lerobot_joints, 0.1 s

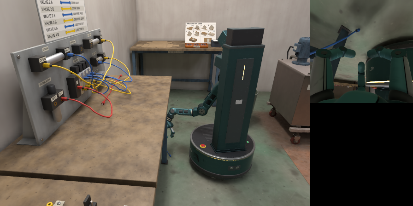R joints -65 20 65 32 -64 158, 167 413 190, -39 -12 -91, -3 -99 15, 32, tips 0 -25 136, 21 12 137, -21 12 137. Torso joints 140. Base. Camera -1447 740 1290, 90 -11 -42, -12 -99 -2
{"j1.pos": -64.8, "j2.pos": 20.4, "j3.pos": 65.1, "j4.pos": 32.2, "j5.pos": -64.3, "j6.pos": 157.7, "grip.pos": 22, "thumb_x.pos": 0.0, "thumb_y.pos": -24.6, "thumb_z.pos": 136.5, "index_x.pos": 20.9, "index_y.pos": 12.0, "index_z.pos": 136.6, "middle_x.pos": -20.8, "middle_y.pos": 12.0, "middle_z.pos": 136.8, "t1.pos": 139.7, "forward.pos": 0.0, "left.pos": 0.0, "turn_left.pos": 0.0}

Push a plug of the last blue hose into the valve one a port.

{"j1.pos": -64.8, "j2.pos": 20.1, "j3.pos": 66.5, "j4.pos": 31.9, "j5.pos": -65.2, "j6.pos": 158.3, "grip.pos": 22, "thumb_x.pos": 0.0, "thumb_y.pos": -23.8, "thumb_z.pos": 136.3, "index_x.pos": 20.7, "index_y.pos": 12.6, "index_z.pos": 136.5, "middle_x.pos": -20.6, "middle_y.pos": 12.5, "middle_z.pos": 136.8, "t1.pos": 114.1, "forward.pos": 0.0, "left.pos": 0.0, "turn_left.pos": 0.0}
